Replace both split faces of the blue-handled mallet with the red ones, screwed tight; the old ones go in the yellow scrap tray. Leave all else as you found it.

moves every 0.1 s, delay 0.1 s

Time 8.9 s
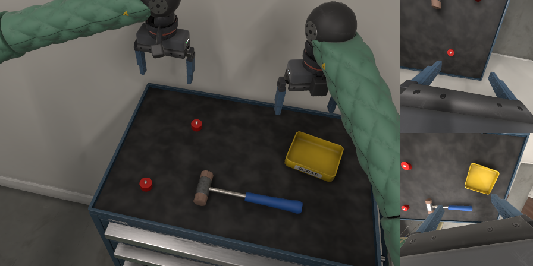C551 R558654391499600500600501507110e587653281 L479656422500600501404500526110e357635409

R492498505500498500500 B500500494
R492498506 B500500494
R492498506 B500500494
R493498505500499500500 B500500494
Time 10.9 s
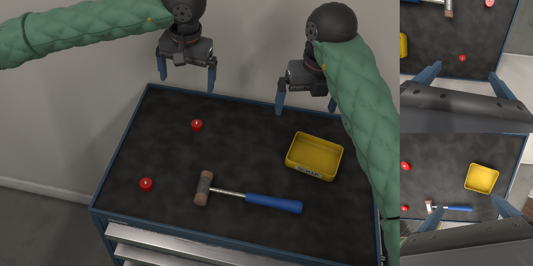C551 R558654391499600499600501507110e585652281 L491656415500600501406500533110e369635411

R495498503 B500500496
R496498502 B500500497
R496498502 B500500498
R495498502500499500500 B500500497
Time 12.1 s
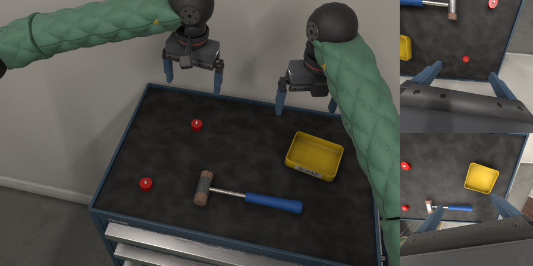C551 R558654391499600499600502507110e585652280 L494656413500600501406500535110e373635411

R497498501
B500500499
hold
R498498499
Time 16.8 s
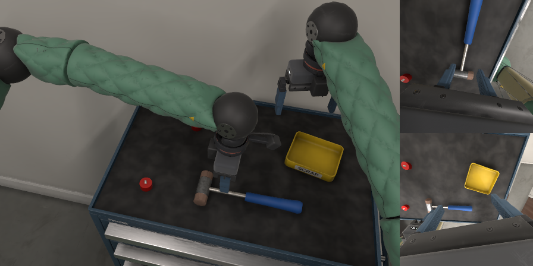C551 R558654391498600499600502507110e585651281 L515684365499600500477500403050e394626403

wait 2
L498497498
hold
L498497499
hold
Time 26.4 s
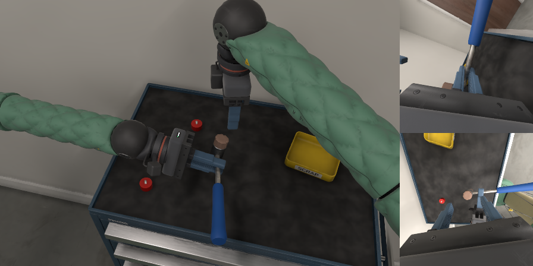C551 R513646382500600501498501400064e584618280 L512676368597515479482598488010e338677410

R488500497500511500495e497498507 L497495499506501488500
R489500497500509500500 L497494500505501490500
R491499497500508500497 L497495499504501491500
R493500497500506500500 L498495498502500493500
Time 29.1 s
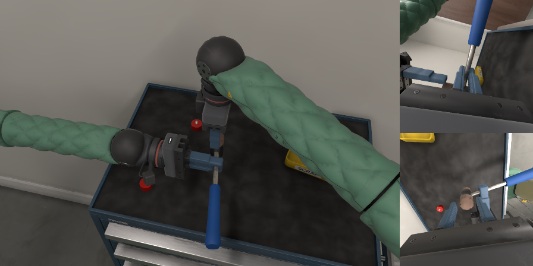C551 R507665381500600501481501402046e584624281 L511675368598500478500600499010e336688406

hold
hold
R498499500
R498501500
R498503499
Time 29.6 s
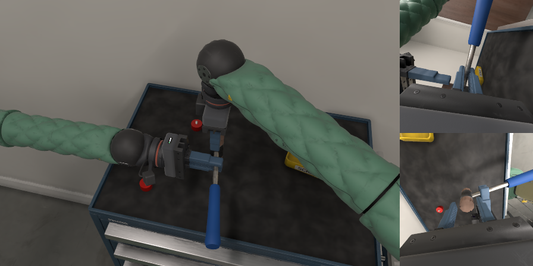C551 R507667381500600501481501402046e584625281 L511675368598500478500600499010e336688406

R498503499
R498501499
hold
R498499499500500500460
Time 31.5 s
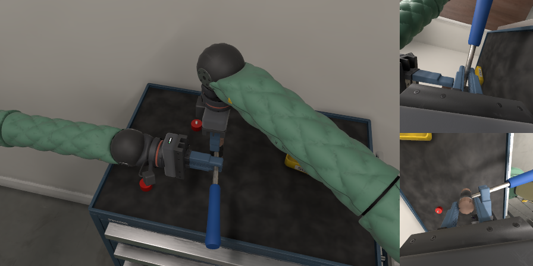C551 R507668381500600501481501402045e584625281 L511675368598500478500600499010e336688406

R499497499
R499496499
R499495499500500500463
hold
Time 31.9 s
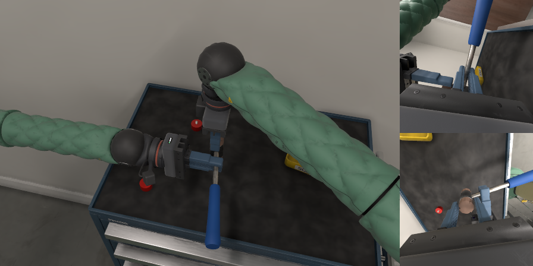C551 R507667381500600501481501402030e584625280 L511675368598500478500600499010e336688406

hold
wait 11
R498497500500496499500
R498497500500492499500
R498497499500490500500
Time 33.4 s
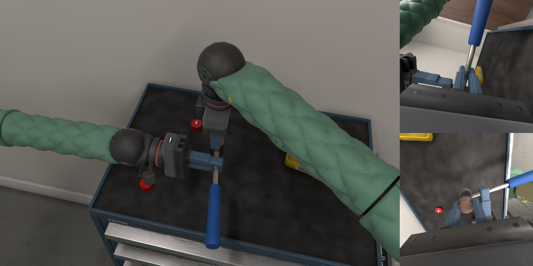C551 R507667381500600501483501401029e584625281 L511674368598499479500600499010e336690406

R499497499500490500500
R499497499500492500500
R498498499500502500500 L498498499499500500500
R498498499
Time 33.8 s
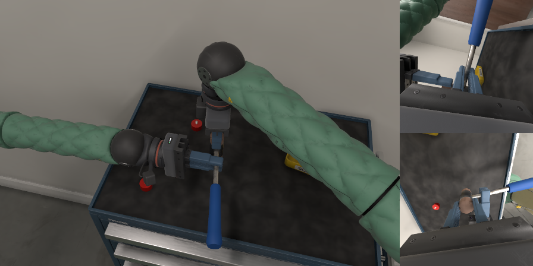C551 R507667381499600501494501400029e584626280 L511675368598499479500600499010e336689406

hold
hold
hold
R499498499500497500500
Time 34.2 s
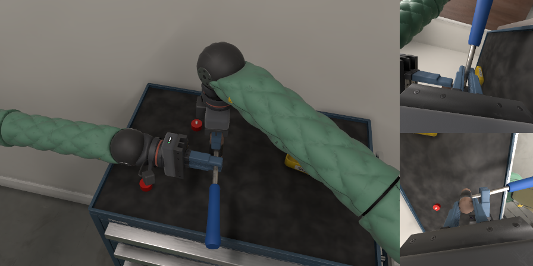C551 R507667381500600502491501400029e584626280 L511675368598500478500600499010e336688407

R499498499500493500500
R499498499500490500500
R499498499500489499500 L498497499
R499498499500489499500
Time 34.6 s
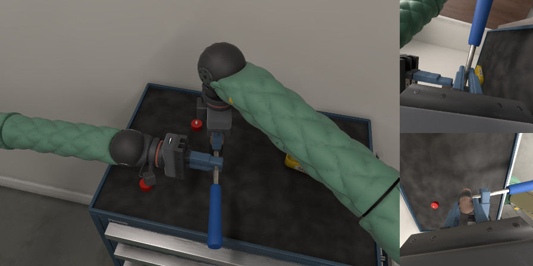C551 R507667381499600502501502400029e584626280 L511675368598500479500600499010e336690406

R499498499500489499500
R499498499500489499500
R499498499500490499500
R498498499500494500500
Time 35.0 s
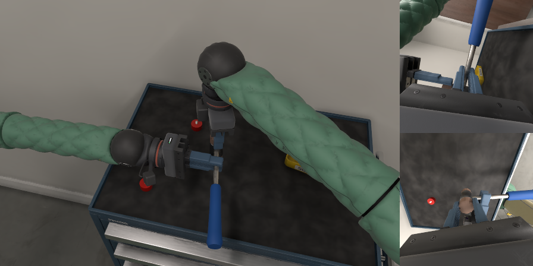C551 R507667381499600501516502401029e584627280 L511675368598500479500600499010e336690406

hold
hold
R499499499500499499500 L498497499499500499500
hold
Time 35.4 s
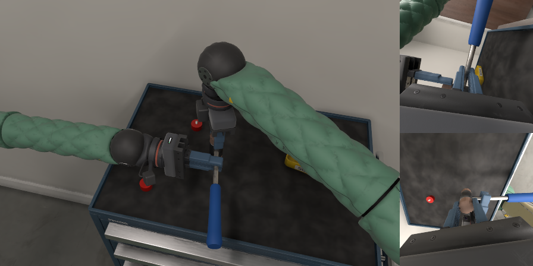C551 R507667381499600501518502402029e584627281 L511675368598500479500600499010e336690406

hold
R499498499500500500504
hold
hold
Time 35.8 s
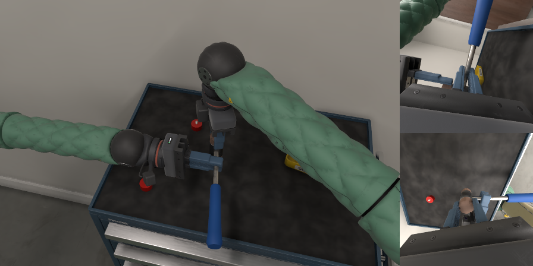C551 R507667381499600501518502402029e584627280 L511675368598500479500600499010e336689406

hold
hold
R498498499
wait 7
R498499500500499499500
hold
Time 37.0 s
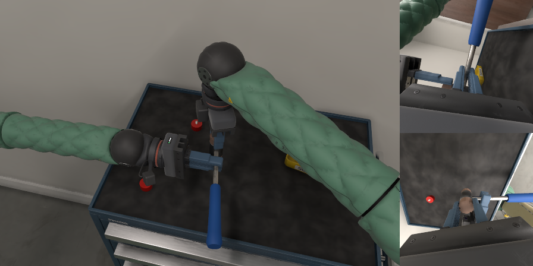C551 R507667381499600501518502402030e584627281 L511674368598499479500600499010e336690406

R499499499
R499498499
hold
hold
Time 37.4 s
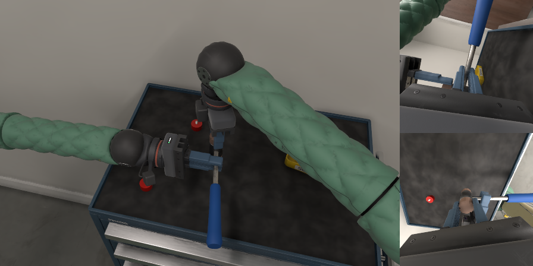C551 R507667381499600501518501402030e584627281 L511674368598499479501600499010e336690406

R499499499500499500500
R499499499500493500500
R499498499500487499500
R498498499500484499500
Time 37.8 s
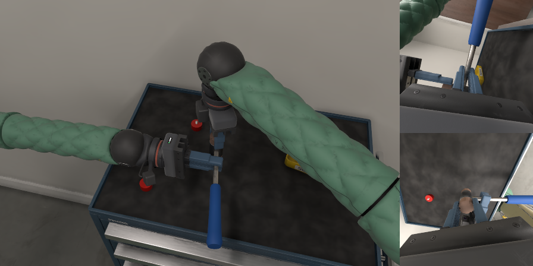C551 R507667381499600501527501404030e584627281 L511674368598499479500600499010e336690406

R498498499500484500500
R498499499500484500500
R499498499500484500500
R499499499500484500500
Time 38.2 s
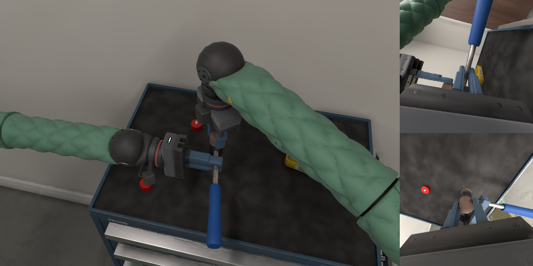C551 R507667380499600501548501412030e584628281 L511674368598499479501600499010e336690406

R499498499500483499500 L499498499
R498498499500483499500
R498498500500484500500
R498498500500484500500
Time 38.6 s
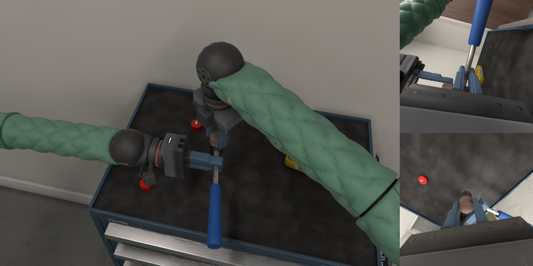C551 R507667380499600501567501426030e584629281 L511675368598499479501600499010e336690406

R498498499500484500500
R498498499500484500500
R499498499500484500500
R499498499500483500500
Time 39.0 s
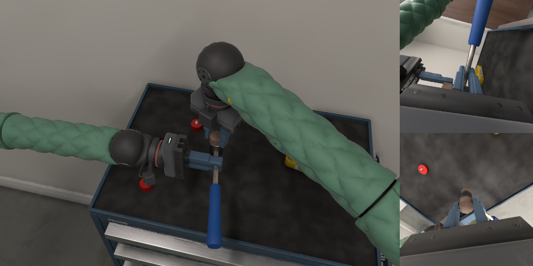C551 R508667380499600501582501443030e584630281 L511675368598499479501600499010e336690406

R498498499500483500500
R498498499500484500500
R498498499500485500500
R498498499500491500500
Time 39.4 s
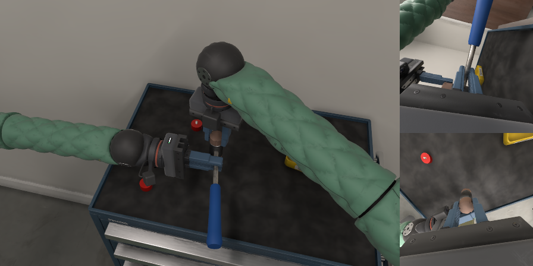C551 R508667380499600501593501464030e584631282 L511675368598499479500600499010e336690406

hold
hold
R498498499500498500500
R498498499500490500500
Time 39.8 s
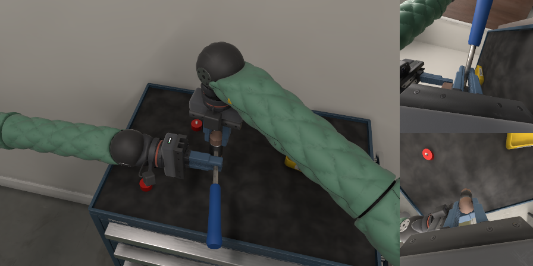C551 R508667380499600501594501467030e584631282 L511675368598499479501600499010e336690406

R499498499500481500500
R499498499500477500500
R499498499500476500500
R498498499500475500500
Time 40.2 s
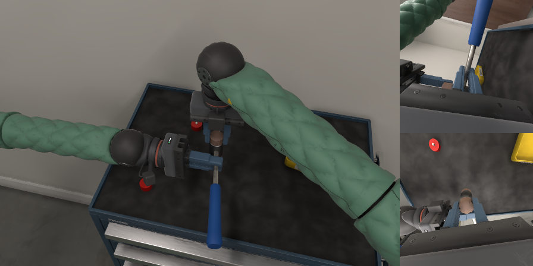C551 R508667379499600500600501496030e584632282 L511675368598500479500600499010e336690406

R498498499500477500500
R498498499500486500500
hold
R498498499500499500500
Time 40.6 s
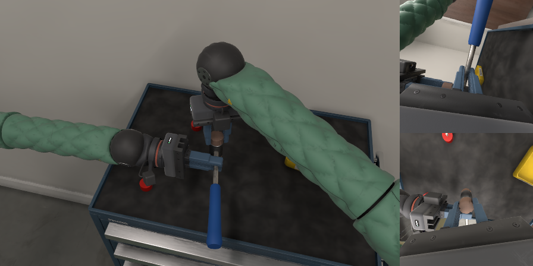C551 R509667379499600500598501518030e584633282 L511675368598499479500600499010e336690406

hold
hold
R499498499500500500516
hold
hold
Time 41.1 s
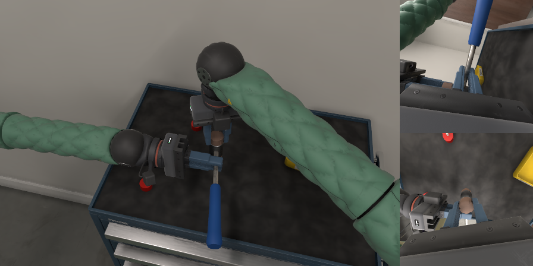C551 R509667379499600500598501518046e584633282 L511675368598499479501600499010e336690406

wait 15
R498499499
hold
hold
hold
hold
hold
hold
hold
hold
hold
hold
R499498499500507500500
R499498499500519500500
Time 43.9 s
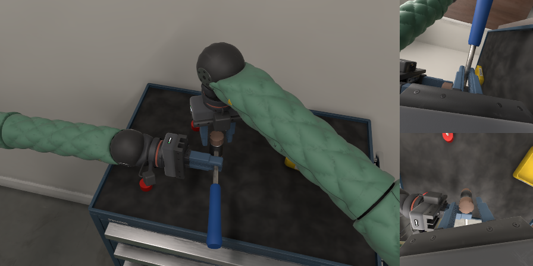C551 R509667379499600500598501518046e584633282 L511675368598499479501600499010e336690406

R498498500500529500500
R498498500500532500500
R498498499500533500500
R499498499500533500500
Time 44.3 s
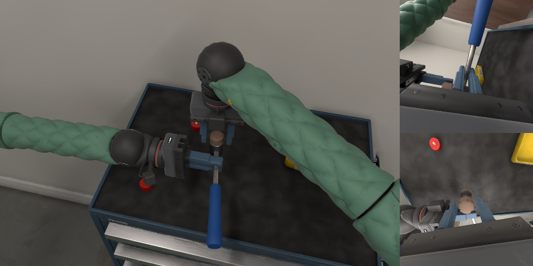C551 R508667380499600500598501478046e584633282 L511675368598499479501600499010e336690406

R499498499500533500500
R498498499500533500500
R498498499500532500500
R498498499500532500500
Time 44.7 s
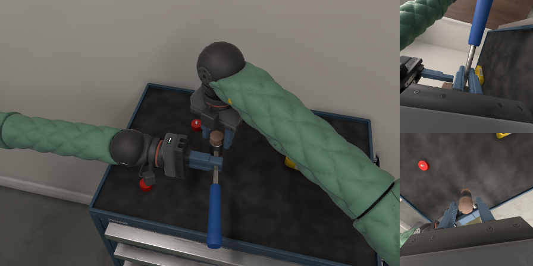C551 R508667380499600500577501436046e584633282 L511675368598499479501600499010e336690406

R498498500500533500500
R498499500500533500500
R498499499500532500500
R499498499500533500500
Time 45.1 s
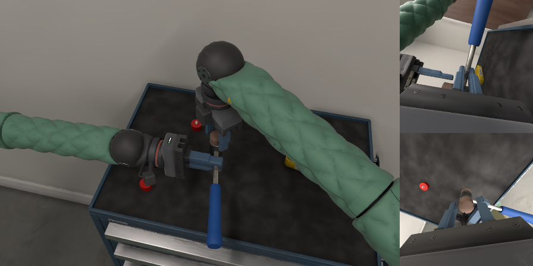C551 R507667380499600501541501409046e584633282 L511675368598499479501600499010e336690406

R499498499500533500500
R498498499500533500500
R498498499500532500500
R498498499500533500500
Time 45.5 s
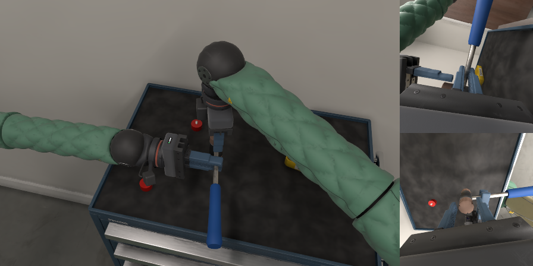C551 R507667381500600501495500400046e584633282 L511675368598499479501600499010e336690406

R499498499500532500500
R498499499500532500500
R498499500500533500500
R498498500500533500500
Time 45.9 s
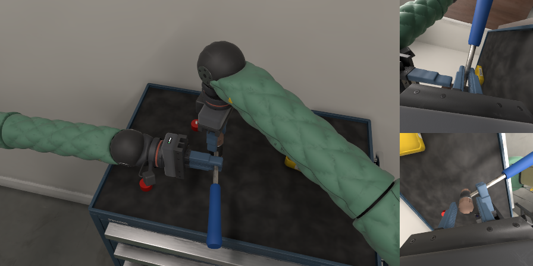C551 R507667381500600501451500413046e584633282 L511675368598499479501600499010e336690406

R499498499500532500500
R499498499500533500500
R499498499500533499500
R498498499500533499500
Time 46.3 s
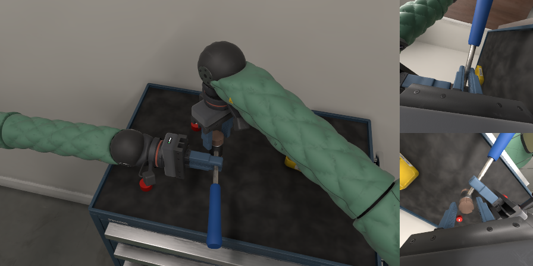C551 R508667382500600500417500444046e584633282 L511675368598499479501600499010e336690406

R498498499500533500500
R498499499500525500500
R498498499500513500500
R498498500
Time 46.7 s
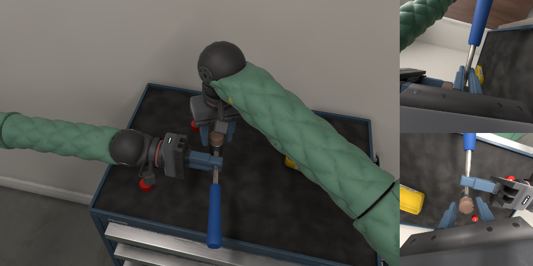C551 R508667382500600500402500481046e584633282 L511675368598499479501600499010e336690406

R498498500
hold
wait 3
R499498499500500500494
hold
